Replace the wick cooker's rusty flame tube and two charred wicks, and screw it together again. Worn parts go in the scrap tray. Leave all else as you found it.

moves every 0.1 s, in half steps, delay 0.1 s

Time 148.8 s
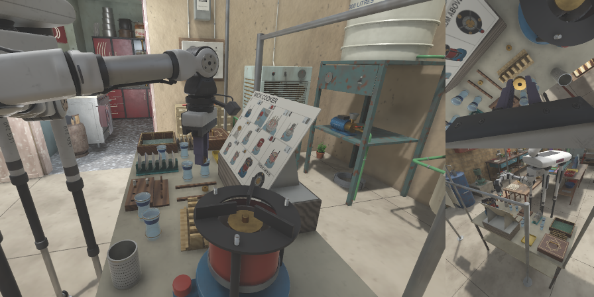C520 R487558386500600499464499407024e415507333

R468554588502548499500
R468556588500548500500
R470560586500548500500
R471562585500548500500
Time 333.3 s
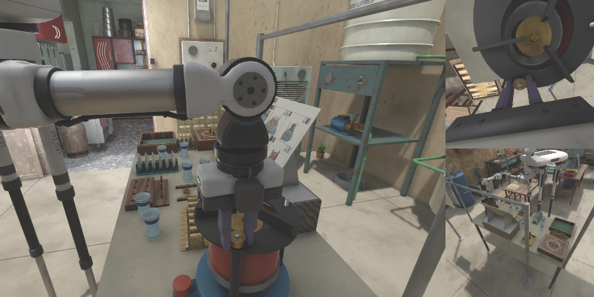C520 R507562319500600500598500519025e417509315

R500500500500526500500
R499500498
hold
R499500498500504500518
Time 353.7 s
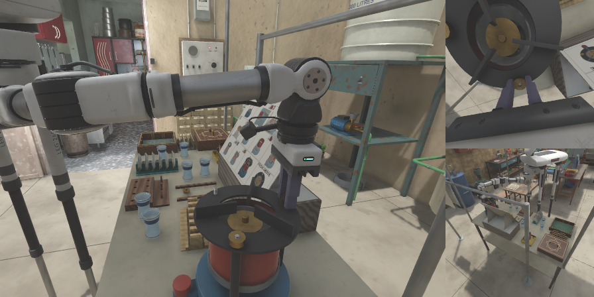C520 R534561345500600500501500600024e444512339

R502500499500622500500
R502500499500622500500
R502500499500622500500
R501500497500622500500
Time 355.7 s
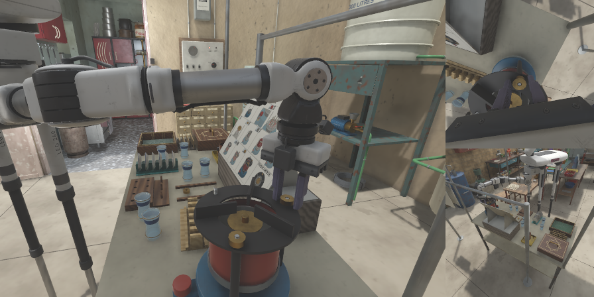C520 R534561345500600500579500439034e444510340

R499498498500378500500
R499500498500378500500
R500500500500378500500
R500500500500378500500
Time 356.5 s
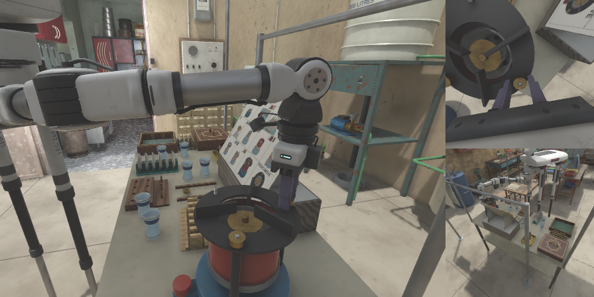C520 R534561345500600500532500595034e444511340

R500500500500378500500
R500500500500378500500
R500500500502378499500
R502500499502378499500
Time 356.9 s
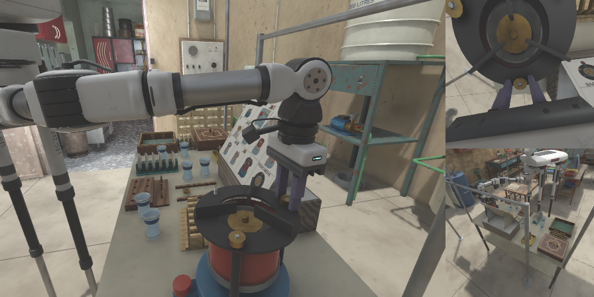C520 R534561345500600500456500590034e444511340

R502500499500378500500
R501500502500378500500
R501502502500378500500
R500502500500378500500
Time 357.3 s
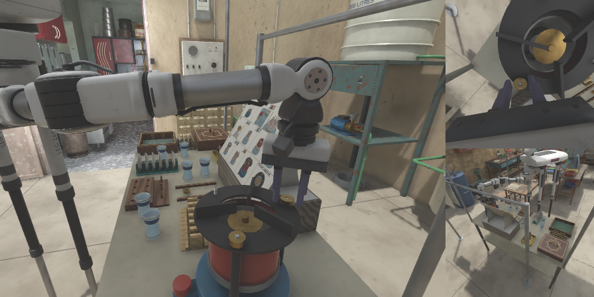C520 R534561345500600500402500521034e444512340

R500500500500378500500
R500500500500378500500
R500500500500378500500
R500500500500386500466
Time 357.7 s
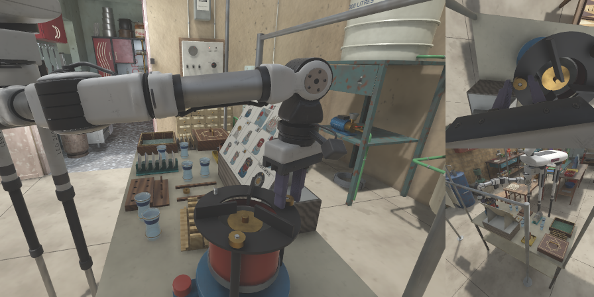C520 R534561345500600500423500437034e445512340

R500500500500428500500
R500500500500472500500
hold
hold
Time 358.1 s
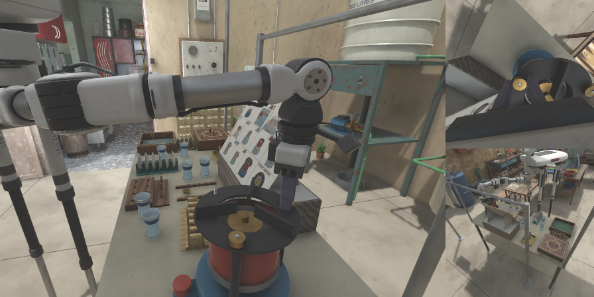C520 R534561345500600500457500410034e444513340

hold
hold
hold
hold
hold
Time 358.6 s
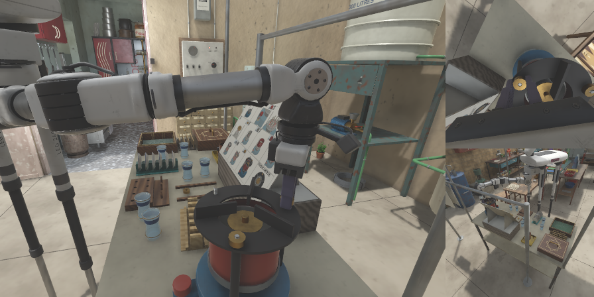C520 R534561345500600500457500410025e445512340

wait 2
R500500500500550500500
R500500500500600500500
R500500500500620500500
R500500500500622500500
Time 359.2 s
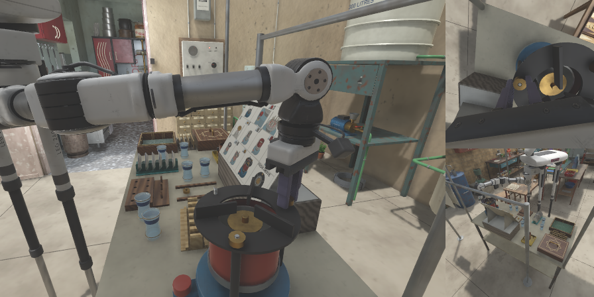C520 R534561345500600500421500439025e445512340

R500500500500622500500e502506499
R500500500500622500500
R500500500500622500500
R502500499500622500500
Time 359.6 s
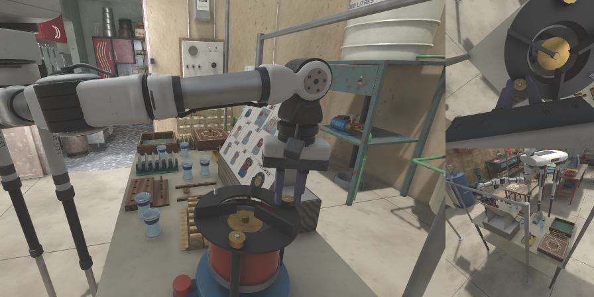C520 R534561345500600500403500523025e444513339

R502500499500622500500
R502500499500622500500
R504500501500622500500
R504500499500624500500
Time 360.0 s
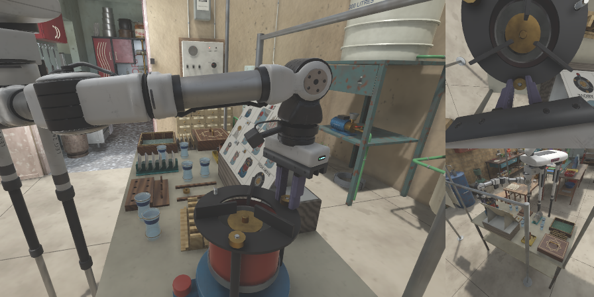C520 R534561345500600501457499590024e444512339

R504500499500624500500
R504500499498622501500
R504500499498622501500
R502500499497622499500
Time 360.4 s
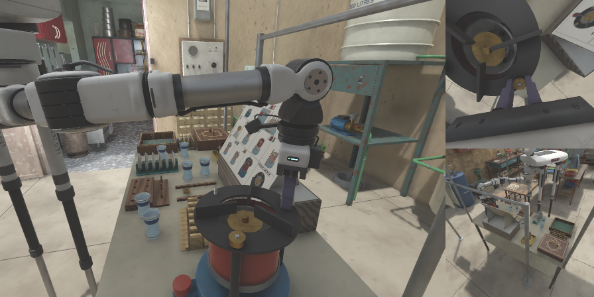C520 R534562345499600501554500584024e445512340

R501500497497622499500
R501500497500622500500
R501500497500622500500
R501500497500622500500
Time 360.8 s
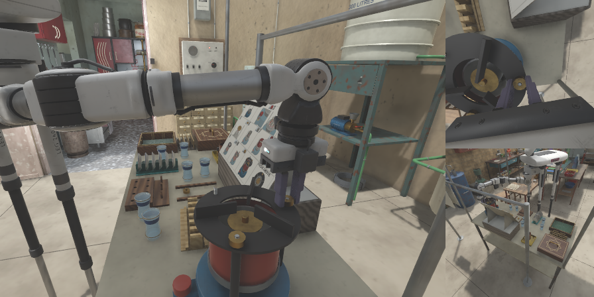C520 R534562345500600501599500510024e444511339

R501500497500624500500
R501500497500624500500
R502500499500622500500
R502500499500614500514
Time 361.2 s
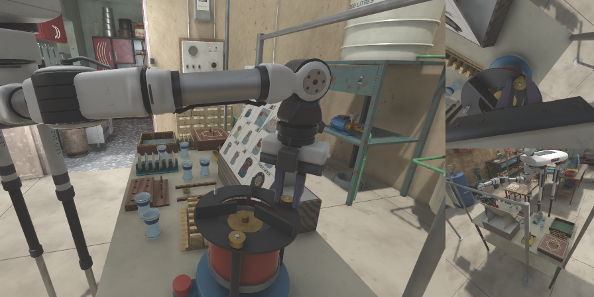C520 R534562345500600500577500437024e444510339

R502500499501572502510
R501500497501528502500
hold
hold
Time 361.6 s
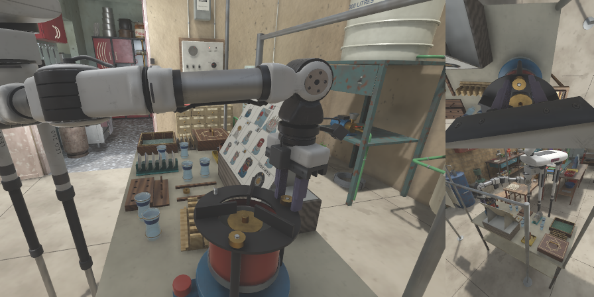C520 R534562345500600501543501410034e444510340

hold
R500500500500492500500
R500500500500450500500
R500500500499404498500
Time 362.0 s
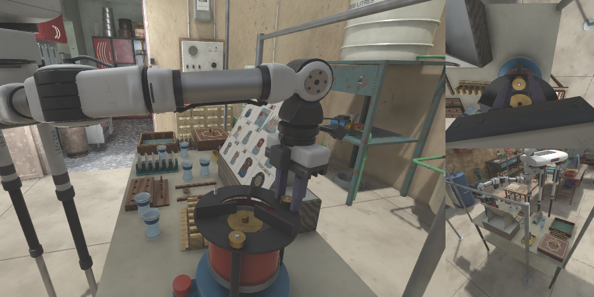C520 R534562345500600501549501413034e444510340

R501500502499382498500
R500500500500378500500
R500500500500378500500
R500500500500378500500
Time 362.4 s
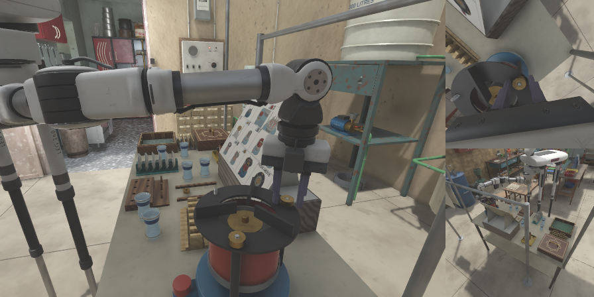C520 R534562345500600500600500490034e444511340

R500500500500378500500
R500500500500378500500
R500500500500378500500
R500500500500378500500
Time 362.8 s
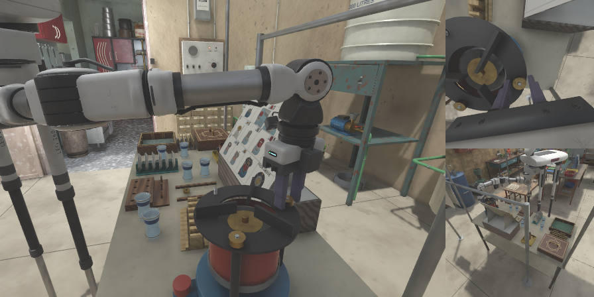C520 R534562345500600500577500563034e444511340

R500500500499378498500
R500500500500378500500
R500500500500378500500
R501500502502378499500
